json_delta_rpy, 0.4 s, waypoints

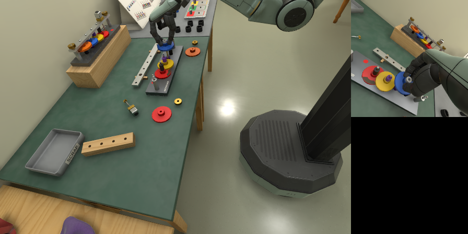R 692 -7 935, 6 0 -100, 100 -2 6, 14, tips 20 37 149, 32 70 151, 8 70 149, -14 52 68. Base. Camera 450 665 1310, 24 -58 -78, -97 -20 -15

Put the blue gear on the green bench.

{"arm": {"position": {"x": -9.6, "y": 0.4, "z": -0.2}, "grip": 0.00, "thumb": {"thumb_x": 1.6, "thumb_y": 8.3, "thumb_z": -2.1}, "index": {"index_x": -1.8, "index_y": -6.7, "index_z": -2.0}, "middle": {"middle_x": -0.4, "middle_y": -3.8, "middle_z": -1.9}, "ring": {"ring_x": 0.0, "ring_y": 0.0, "ring_z": 0.6}}}
